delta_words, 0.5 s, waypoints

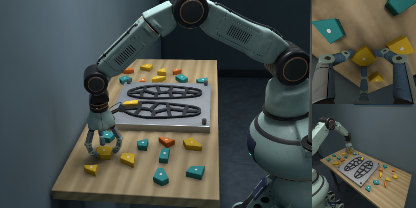R -201 755 1113, 0 100 0, 26 0 -97, 58, tips 0 -37 146, 32 19 146, -32 18 147. Base. Camera 784, -2 47 88, 100 4 0

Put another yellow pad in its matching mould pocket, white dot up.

R down 4 close 27t500518496i482489494m521488493 B500500500
